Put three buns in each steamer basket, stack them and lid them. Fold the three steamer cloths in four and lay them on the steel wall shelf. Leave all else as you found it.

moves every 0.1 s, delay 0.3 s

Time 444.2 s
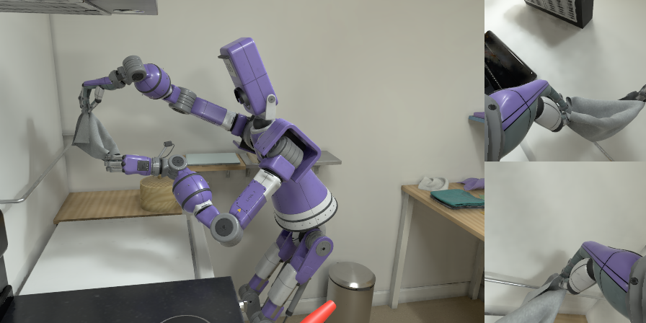C517 R366560597462592489408464515000t515539624i520551626m509551627r488546619e442560656 L392598574407509536537529588000t516454621i522443625m504444624r488447622e491644538

R501509504496497500500 L503488489492503493500
R501510504497497500500 L504489489491504493500
R501508504497498500500 L504489490491504494500
R502508502497498500500 L504490491493503495500
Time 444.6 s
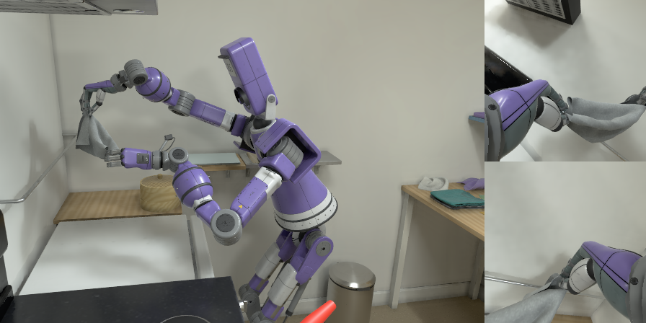C517 R366563600462591483408464513000t515539624i520551626m509551627r488546619e440563663 L394594569410523538544535583000t515454621i521443625m505444624r488448622e491637529

R502507502497498500500 L503491492494502495500e500481486
R501506502 L502494494496502496500e500485488
R501504502499499500500 L502495495497502497500
Re501499504 L501498497
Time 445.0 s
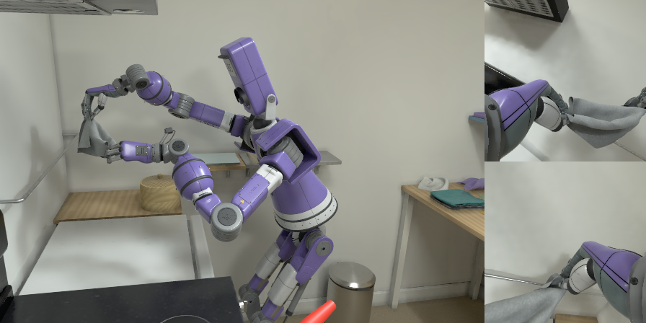C517 R367567601463590478407464512000t515539624i520551626m509551627r488546619e439567668 L396590566415535539551540576000t515453621i521443625m505444624r488448622e491629522

R500499500 L500497499499500500500
hold
hold
hold
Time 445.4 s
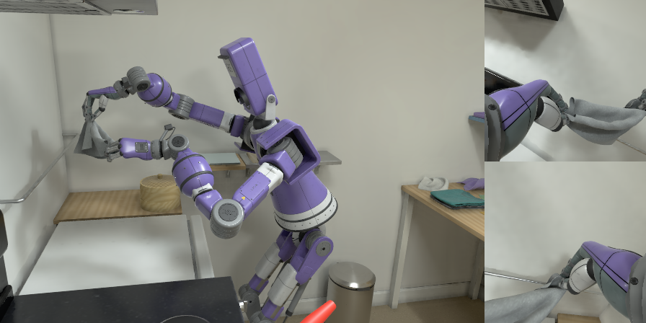C517 R367568601463590476407464511000t515539624i520551626m509551627r488546619e439567671 L396589564417539540554540574000t515453621i521443625m505444624r488448622e491625518

hold
hold
hold
hold
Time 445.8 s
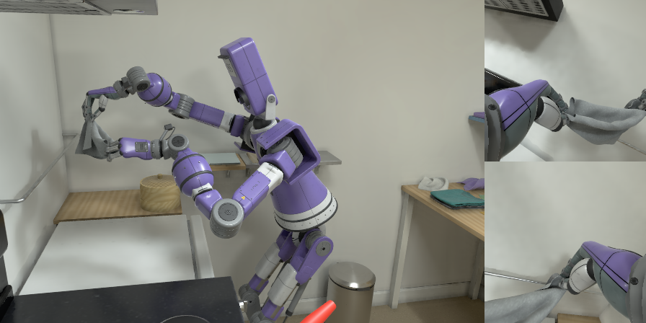C517 R367568601463590476407465511000t515539624i520551626m509551627r488546619e439568671 L396589564417539539554541574000t515453621i521443625m505444624r488448622e491625518

hold
hold
hold
hold
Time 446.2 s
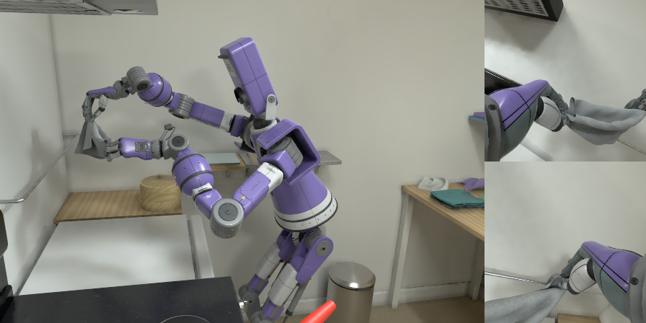C517 R367568601463590476407465511000t515539624i520551626m509551627r488546619e439567671 L396589564417539539554541574000t515453621i521443625m505444624r488448622e491625518

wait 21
R501502500 L501499498499500499500
R502503500499499501500 L501497496498501498500
R503505500498499501500 L501493494496502497500
R504507500498499500500 L502492493495502496500
R505509499497498500500 L504489491493503495500
R506510499497497500500 L504488489492503494500
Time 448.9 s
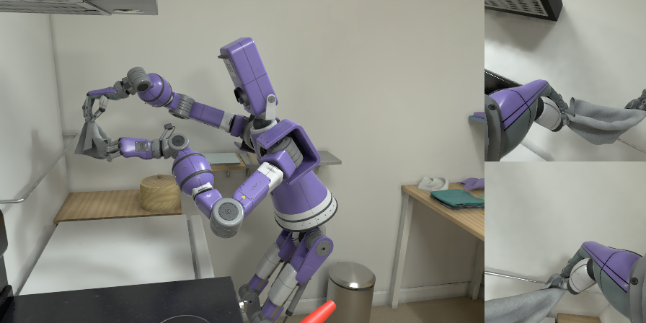C517 R367569601463589476407464511000t515539624i520551626m509551627r488546619e439568672 L396588563418541539555541573000t515454621i521443625m505444624r488448622e491624517

R507511499497497500500 L503486489492504493500
R508512497497497500500 L503486489492504493500
R508511496496498500500 L502486489491504493500
R509510494496498500500 L501487489491503493500
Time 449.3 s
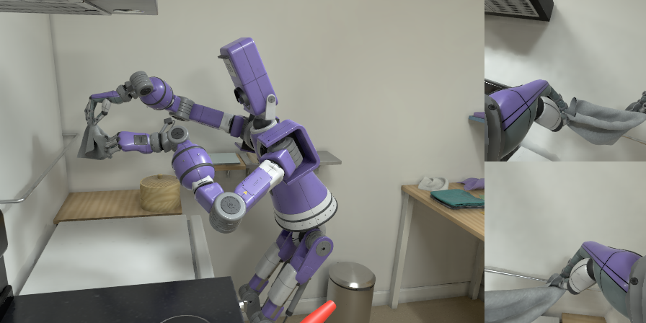C517 R369572601463588471407464510000t515539624i520551626m509551627r488546619e439571675 L398584560422550538561543567000t515454621i521443625m505444624r488448622e492617513

R508509494497498501500 L501487490492503494500
R508511493497497501500 L501486490492504494500
R509511493497497500500 L501486491492504494500
R510510494497497500500 L501485492491504493500
